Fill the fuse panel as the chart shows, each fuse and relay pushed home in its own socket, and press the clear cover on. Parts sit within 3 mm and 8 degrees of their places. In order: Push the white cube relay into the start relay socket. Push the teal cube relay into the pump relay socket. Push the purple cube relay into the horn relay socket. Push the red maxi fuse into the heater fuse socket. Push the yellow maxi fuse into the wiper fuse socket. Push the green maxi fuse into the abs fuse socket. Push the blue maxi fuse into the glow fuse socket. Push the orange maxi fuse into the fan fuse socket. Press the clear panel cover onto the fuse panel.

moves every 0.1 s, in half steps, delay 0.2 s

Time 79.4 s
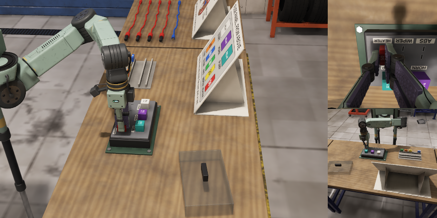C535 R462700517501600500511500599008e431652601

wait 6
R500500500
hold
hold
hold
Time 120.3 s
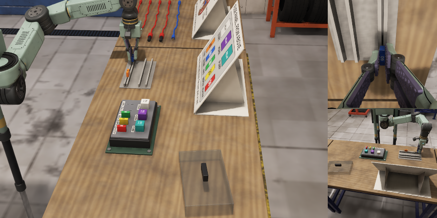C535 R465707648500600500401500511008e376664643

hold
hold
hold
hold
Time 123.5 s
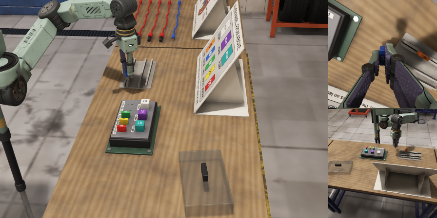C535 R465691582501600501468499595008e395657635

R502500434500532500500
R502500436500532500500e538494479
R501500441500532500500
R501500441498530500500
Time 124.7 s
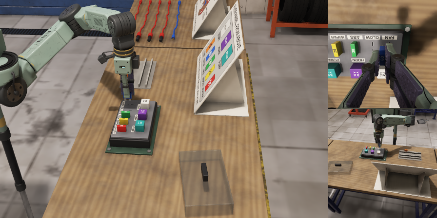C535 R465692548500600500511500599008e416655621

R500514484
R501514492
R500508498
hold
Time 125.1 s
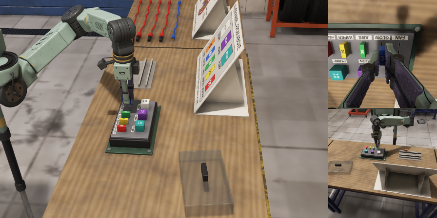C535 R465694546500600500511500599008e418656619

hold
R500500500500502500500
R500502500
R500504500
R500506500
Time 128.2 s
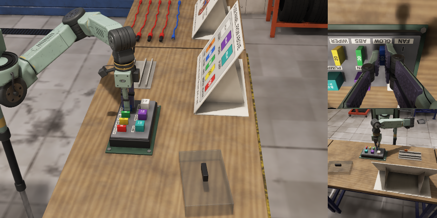C535 R465701545501600500511500599008e418658620

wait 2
R500516500
R500510500
R500504500
R500500500
R500498500
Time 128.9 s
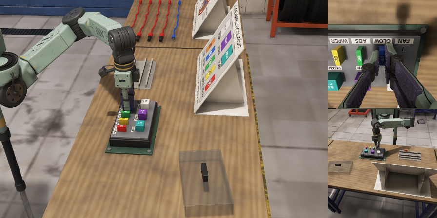C535 R465701545500600500511500599008e418658620

R500496500
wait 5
R500500500
hold
hold
hold
R500500500500500500514
hold
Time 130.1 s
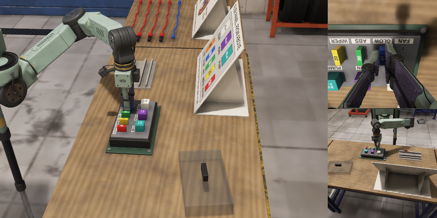C535 R465700545500600500511500599008e418658620

hold
hold
R500498500
R500490500
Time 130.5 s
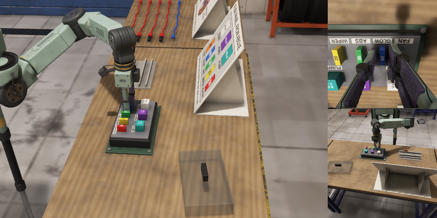C535 R465700545500600500511500599022e418658620

R500482500
R500476500
R500476500
R500478500
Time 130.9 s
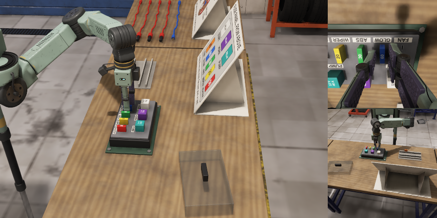C535 R465698546500600500511500599022e418657620

R500484500
R500492500
hold
hold
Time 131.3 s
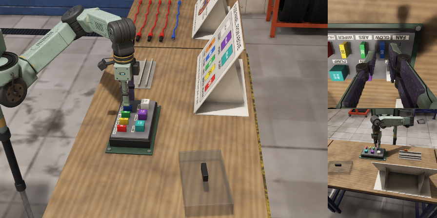C535 R465694546500600500511500599022e418655619

R500496502
R499492506
R499492510500498500500
R500494516500496500500
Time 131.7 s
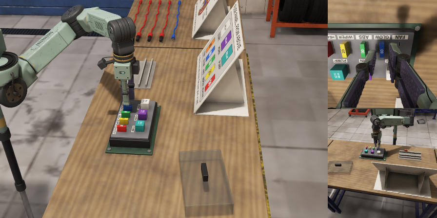C535 R465693546500600500511500599022e418655619

R499496522500490500500
R498496526500484500500
R498498528500480500500
R499498530500478500500
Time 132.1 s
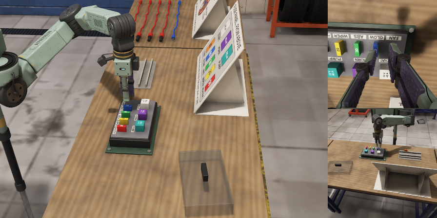C535 R465692550500600500504500600022e415655621

R499500532500478500500
R499500536500476500500
R498500538500474500500
R498500542500470500500
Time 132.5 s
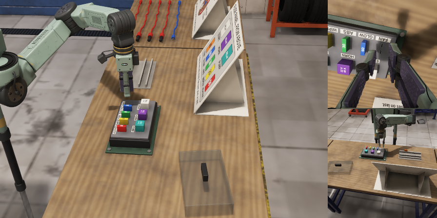C535 R464691557500600500488500599022e410654625

R497500544500468500500
R497500546502468500500
R499500546502468500500e465490515
R499500548500468500500
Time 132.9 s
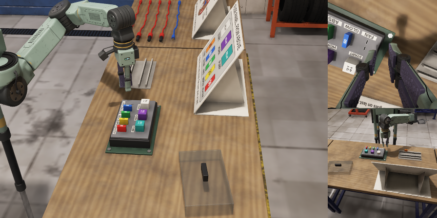C535 R464691568500600500463500593022e403654629

R498500552500466500500
R496500552500464500500
R496500550500464500500
R496500550500464500500
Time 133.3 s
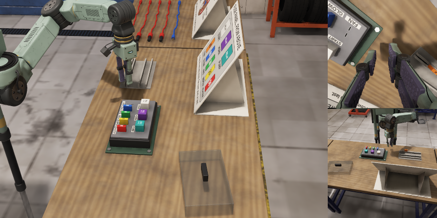C535 R463691578500600500442500582022e395653633

R498500554500464500500
R498498554502462500504
R498498552502464500500
R496500552500464500500e469488505
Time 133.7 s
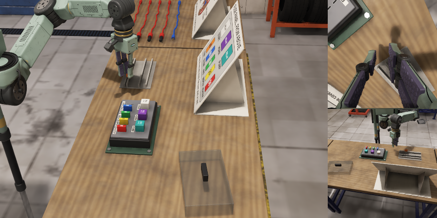C535 R463691589500600500422500563023e388652635

R496500552500464500500
R496500550500464500497
R497500548500466500500
R496500550500466500500
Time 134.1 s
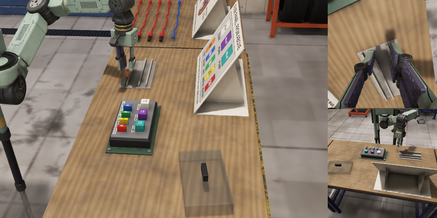C535 R462691600500600500408500540026e382650637

R497502548502468500500e485508508
R499504546502468500500
R500510540500478500500
R499518534500490500500
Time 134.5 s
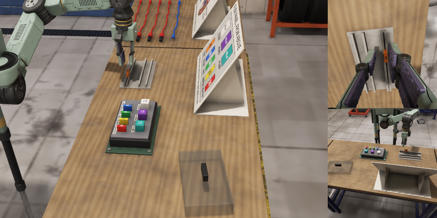C535 R461692610500600500401500516023e378651638

R498526526500496500500
R500532516
R499534508
R500532502
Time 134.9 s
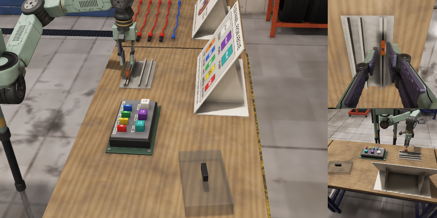C535 R461697616500600500401500511023e376654640

R500528500
R500526500
R500522500
R500520500
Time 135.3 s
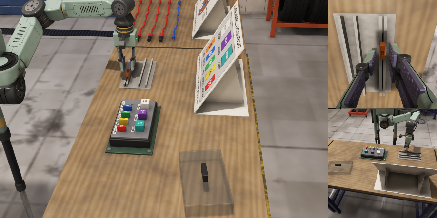C535 R461703616500600500401500511023e376657641

R500516500
R500514500
hold
hold
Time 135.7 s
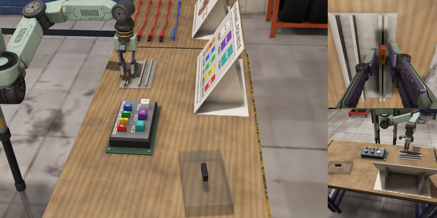C535 R461707616500600500401500511023e375659642

hold
R498500502500500500477
hold
hold
hold
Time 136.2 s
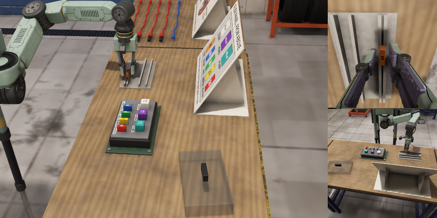C535 R461707617500600500401500511017e375659642

hold
hold
hold
hold
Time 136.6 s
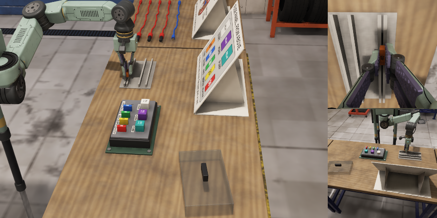C535 R461707617500600500401500511008e375659642

hold
hold
hold
hold
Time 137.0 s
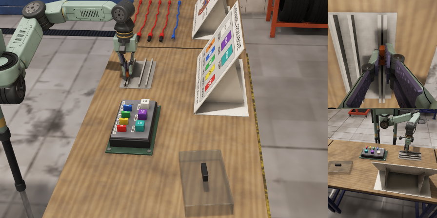C535 R461707617500600500401500511008e375659642

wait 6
R500496500
R498490500
R498484500
R500482500
R500480500
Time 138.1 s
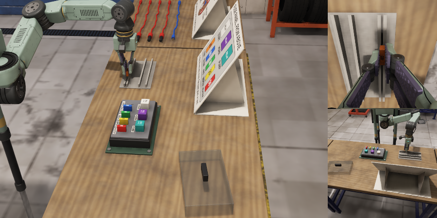C535 R461705617500600500401500511008e375658641

R500478500
R500474500
R502472500500502500500
R500470498500510500500
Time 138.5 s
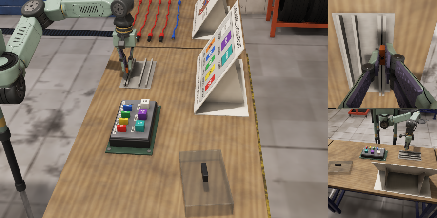C535 R461700617500600500401500511008e375656641

R501468494500518500500
R502470486502524500500
R501474478502528500500
R503480468500530500500
